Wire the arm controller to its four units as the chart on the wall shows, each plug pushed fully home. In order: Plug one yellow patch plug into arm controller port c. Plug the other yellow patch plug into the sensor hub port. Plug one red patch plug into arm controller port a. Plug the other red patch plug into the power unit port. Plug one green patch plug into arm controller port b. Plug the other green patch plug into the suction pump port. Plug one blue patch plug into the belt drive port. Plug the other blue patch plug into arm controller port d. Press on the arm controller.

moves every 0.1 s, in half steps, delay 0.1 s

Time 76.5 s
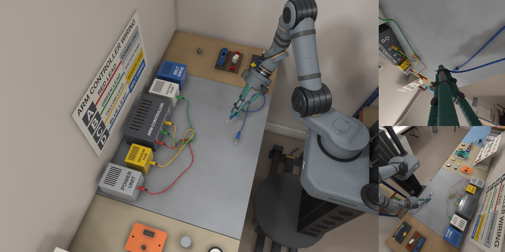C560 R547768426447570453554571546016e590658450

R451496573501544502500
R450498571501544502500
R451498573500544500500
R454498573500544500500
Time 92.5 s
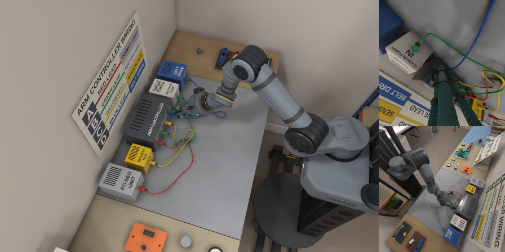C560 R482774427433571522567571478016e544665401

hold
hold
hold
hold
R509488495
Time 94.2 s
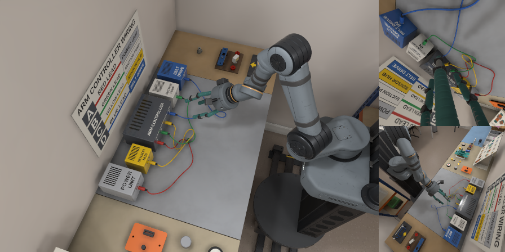C560 R504751420433571522568570478070e566643389

hold
hold
hold
hold
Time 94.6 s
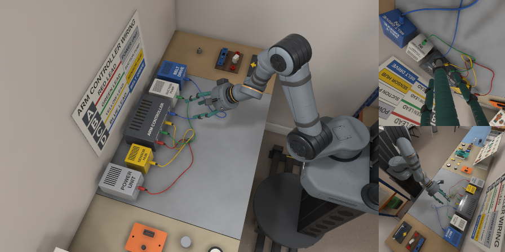C560 R504751420433571522568570478070e566643388

hold
hold
hold
hold
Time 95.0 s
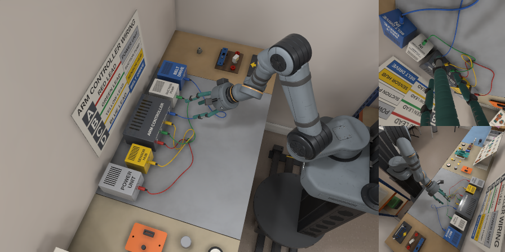C560 R504751420434571522568570478070e566643389

hold
hold
hold
hold
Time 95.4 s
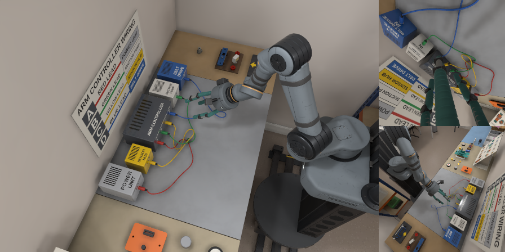C560 R504751420434571522568570478070e566643389

done
